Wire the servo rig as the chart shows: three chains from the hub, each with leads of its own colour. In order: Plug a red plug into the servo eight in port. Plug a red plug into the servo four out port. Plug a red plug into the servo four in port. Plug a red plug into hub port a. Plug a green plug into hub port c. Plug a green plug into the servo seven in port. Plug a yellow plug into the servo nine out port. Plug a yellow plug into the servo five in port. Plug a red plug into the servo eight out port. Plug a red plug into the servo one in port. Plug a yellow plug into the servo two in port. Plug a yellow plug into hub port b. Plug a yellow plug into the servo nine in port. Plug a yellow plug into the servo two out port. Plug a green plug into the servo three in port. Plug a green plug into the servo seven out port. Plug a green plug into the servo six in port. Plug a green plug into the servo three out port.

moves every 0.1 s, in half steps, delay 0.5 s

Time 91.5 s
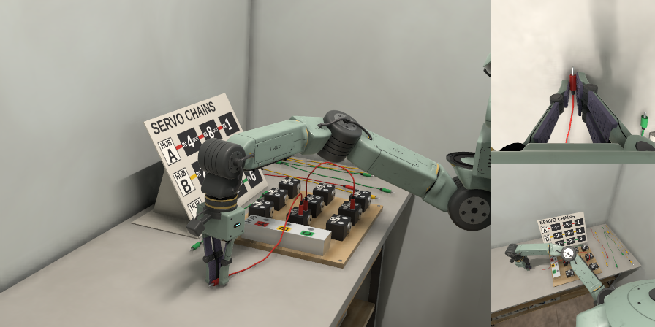C518 R490646522500600500423500564010e553589586

R501480513501518502500e496510515
R503486512500518500500
R502492510500520500500e500506513
R501494511500520500500
R502498510500520500500
R502496510500520500500
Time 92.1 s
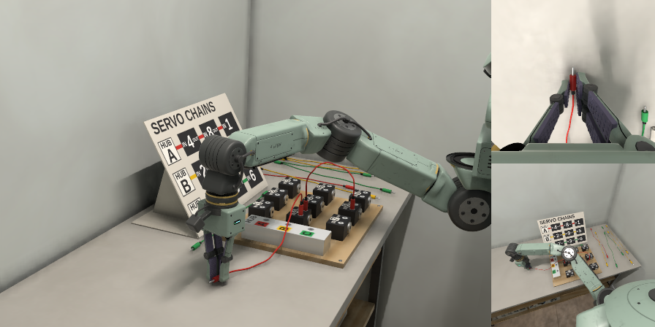C518 R490643524500600500428500570010e553590588

R502496510500522500500e501502511
R501498511500522500500e497512512
R501500511500522500500
R501498511500524500500
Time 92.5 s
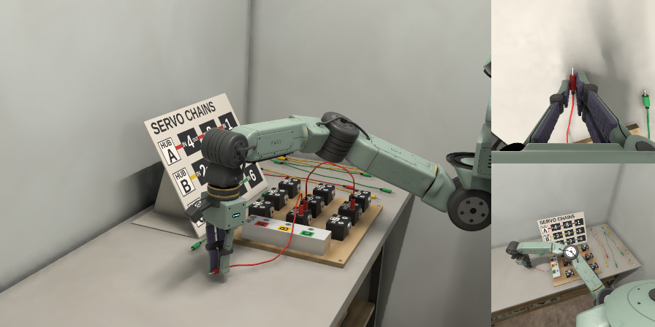C518 R490641526500600500438500579010e553590590

R501498511499526498500
R501500511499526498500
R499500512500528500500
R498498510500528500500
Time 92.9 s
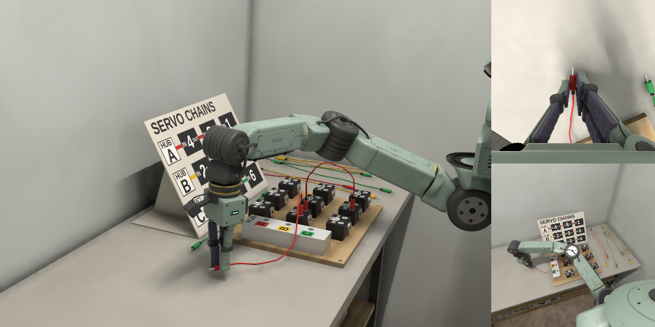C518 R491641528499600500453500588010e553591593

R498498510500530500500
R498498510500530500500e499506507
R499498512500532500500e496514511
R499498512500532500500
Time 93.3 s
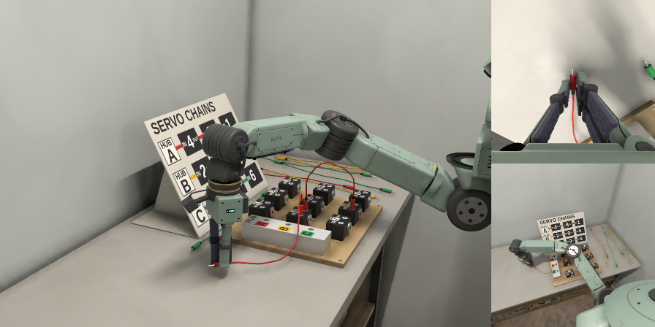C518 R491641531500600500472500596010e554590595

R500498513500534500500
R500498513500534500500
R498500514500534500500
R498500514500536500500
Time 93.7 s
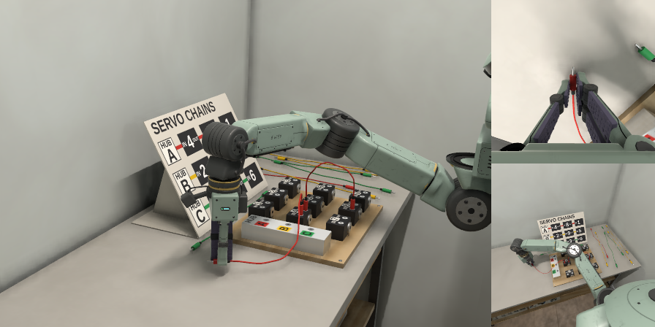C518 R491640533500600500494500600010e554591597

R497500517499538498500
R499500516498536496500
R499500516497536497500
R499500516497536497500e498510521
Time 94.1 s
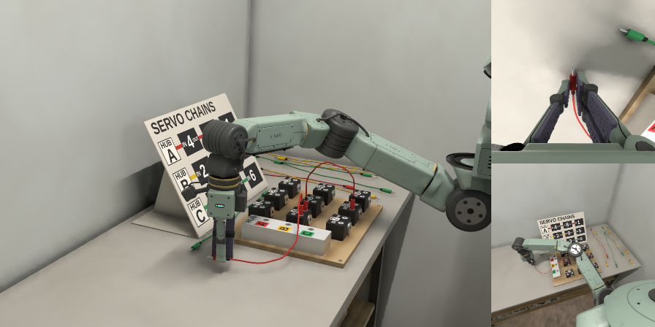C518 R490640535500600500517500599010e554590598

R499500518496538495500e496520524
R499502518496538495500
R499500518497536497500
R498498521497536497500
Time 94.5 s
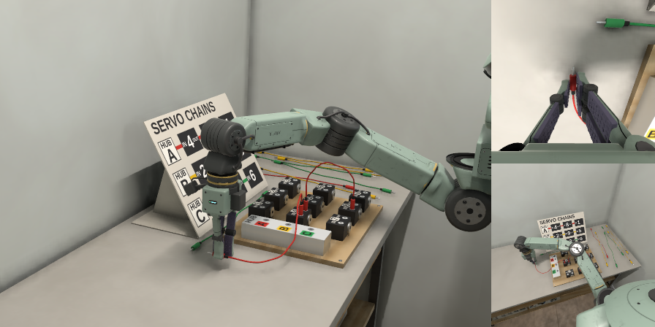C518 R490640539501600499543501590010e555589600

R498498521496536495500
R498500521496536495500
R498500519497536497500
R498500519497534497500
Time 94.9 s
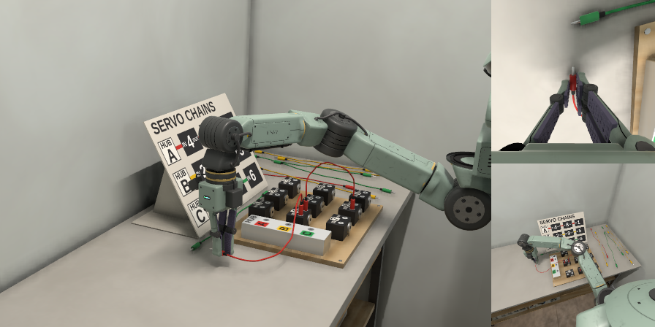C518 R490640542503600495567502574010e555592605

R498502519497534497500e504512522
R499502516497532497500e500520524
R499500516497530497500
R499498516495530498500
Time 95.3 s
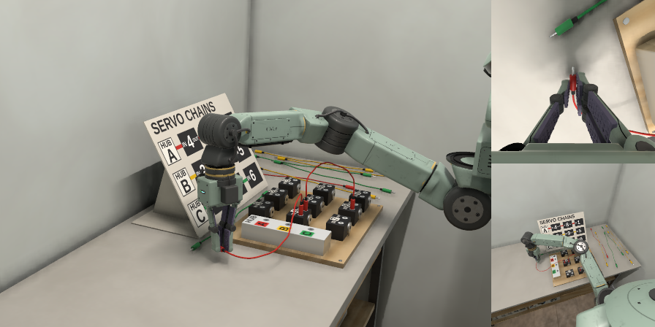C518 R489640547503600491586502550010e557591610

R499500516493530499500
R497502517493528499500
R497500517494526501500
R499500516492524502500
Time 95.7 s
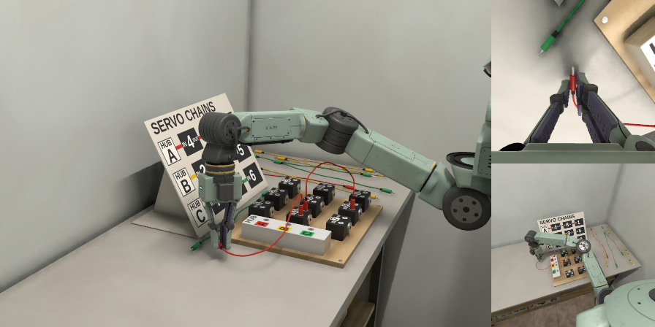C518 R489640551503599488596501530010e557593614

R499500516492524502500
R499502516494524501500
R496502515494524501500
R496502515494522501500
